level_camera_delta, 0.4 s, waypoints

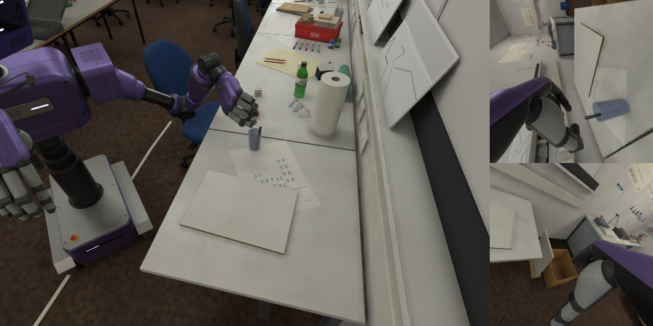R -618 657 525, 0 100 0, 53 0 -85, 168, tips 26 -18 216, 37 182 218, 7 183 219, -22 184 213, -49 181 180. L 52 793 1017, 84 52 -15, 13 7 99, 25, tips 29 -46 196, 29 -119 198, 11 -76 130, -17 -71 115, -38 -68 105. Camera 977, 0 73 68, 100 0 0

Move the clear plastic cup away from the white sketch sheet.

R500500500 L492497505479472536501t500500500i500500500m500499499r500500500l500500500
